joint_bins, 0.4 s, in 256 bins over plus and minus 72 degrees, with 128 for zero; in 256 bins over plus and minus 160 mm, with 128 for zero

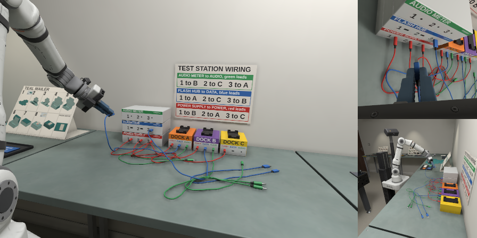R joints -36 13 111 -60 54 46, 566 177 181, 63 -41 -66, 21 -73 65, 7. Torso joints 400. Base. Camera -42 -416 324, 90 39 -20, 40 -92 4

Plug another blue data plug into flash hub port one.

128 147 119 107 147 137 0 128 128 128 128
